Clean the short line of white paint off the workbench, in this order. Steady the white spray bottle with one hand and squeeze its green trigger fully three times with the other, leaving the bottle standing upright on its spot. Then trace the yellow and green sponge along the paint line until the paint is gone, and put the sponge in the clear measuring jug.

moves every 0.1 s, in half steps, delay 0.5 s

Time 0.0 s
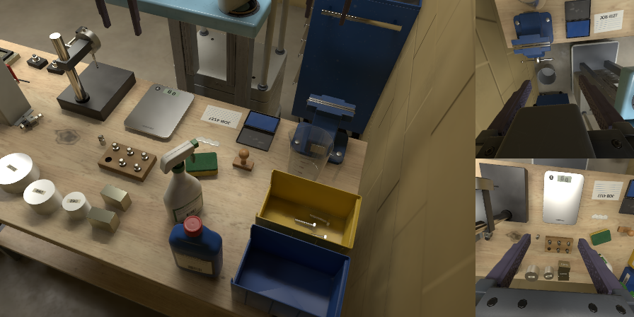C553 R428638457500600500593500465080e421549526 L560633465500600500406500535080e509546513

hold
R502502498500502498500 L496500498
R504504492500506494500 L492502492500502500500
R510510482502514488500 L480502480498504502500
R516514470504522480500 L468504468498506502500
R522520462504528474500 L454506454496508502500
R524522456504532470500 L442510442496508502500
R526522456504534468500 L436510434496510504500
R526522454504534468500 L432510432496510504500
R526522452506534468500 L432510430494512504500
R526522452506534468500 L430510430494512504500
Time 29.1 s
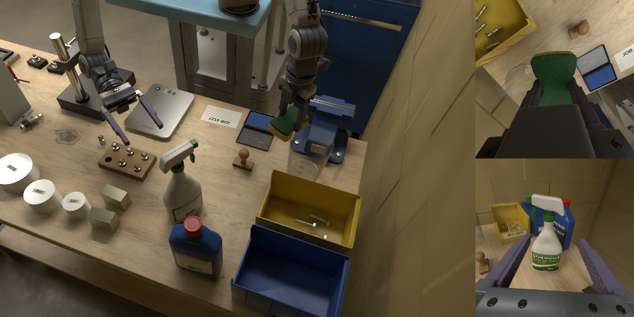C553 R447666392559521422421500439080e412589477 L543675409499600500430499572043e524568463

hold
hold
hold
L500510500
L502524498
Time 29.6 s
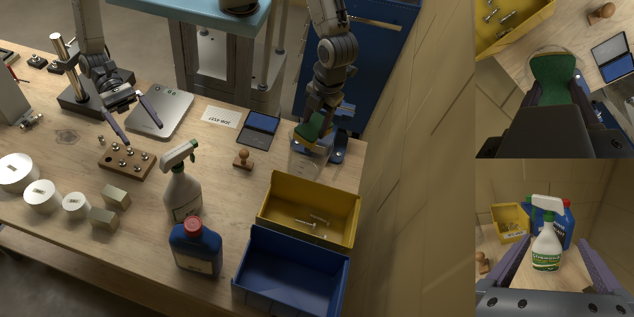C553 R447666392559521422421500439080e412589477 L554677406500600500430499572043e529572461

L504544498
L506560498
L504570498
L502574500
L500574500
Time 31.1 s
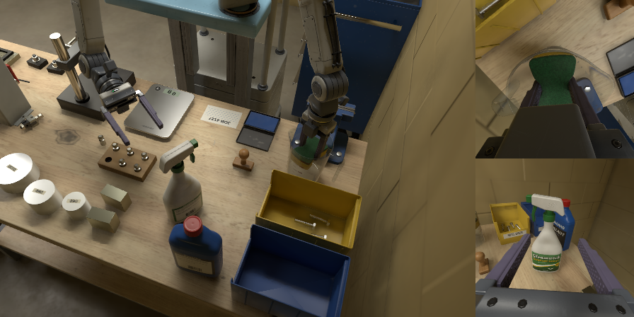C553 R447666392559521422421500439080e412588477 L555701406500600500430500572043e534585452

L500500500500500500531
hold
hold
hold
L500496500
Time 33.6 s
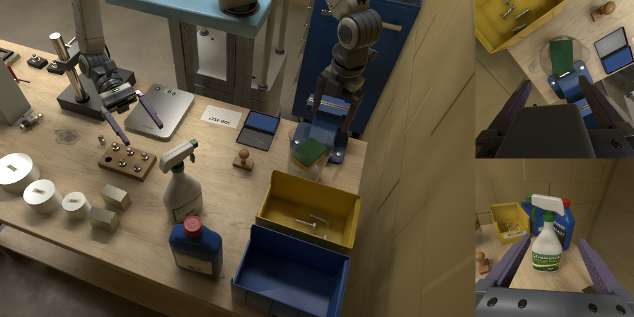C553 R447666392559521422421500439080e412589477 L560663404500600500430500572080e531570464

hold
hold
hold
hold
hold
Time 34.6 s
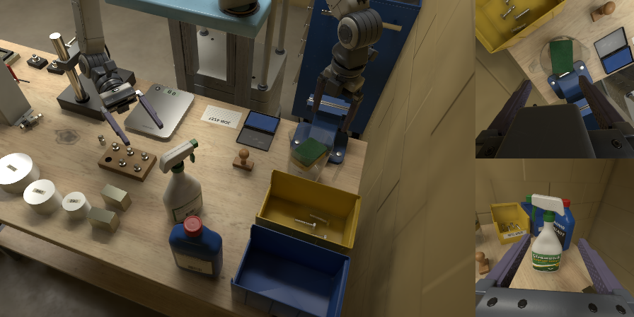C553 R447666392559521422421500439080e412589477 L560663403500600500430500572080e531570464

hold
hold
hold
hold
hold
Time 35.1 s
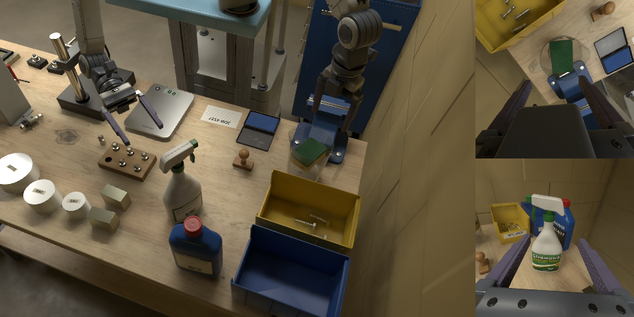C553 R447666392559521422421500439080e412589477 L560663403500600500430500572080e531570464

done
